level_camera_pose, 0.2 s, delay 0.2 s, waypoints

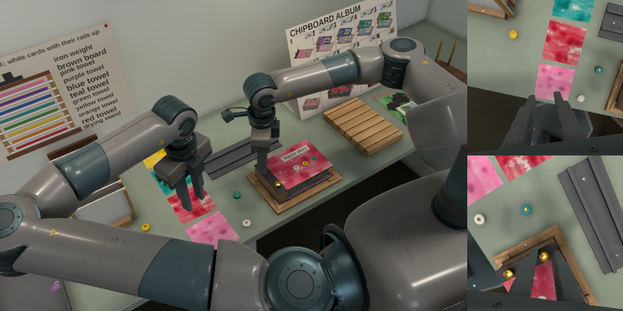R 19 890 785, 0 100 0, 9 0 100, 26. L -150 799 607, 0 100 0, 62 0 79, 32. Camera 966, -5 73 68, 100 7 0
R505723446500600500509500600026 L462700402500600500562500579032

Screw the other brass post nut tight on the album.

R505723446500600500553500585010
